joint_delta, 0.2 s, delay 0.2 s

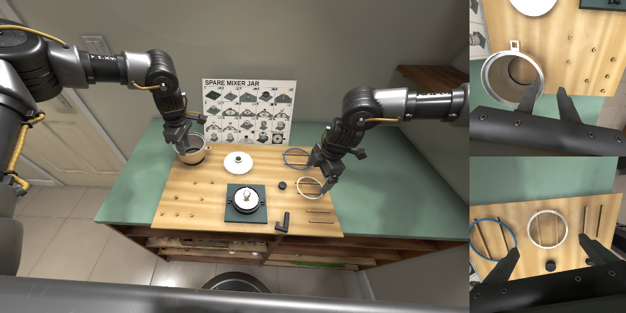R joints 104 36 -118 109 -67 4 62, 494 -274 102, 0 0 -100, -99 -15 0, 110. L joints 107 24 -116 93 -70 15 58, 561 215 152, 0 0 -100, -99 17 0, 36. Torso joints 809. Base. Camera 128 4 622, 65 3 -76, 5 -100 0

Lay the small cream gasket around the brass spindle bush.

R476499490487517479464500 L490507500486499493580500 B500500500
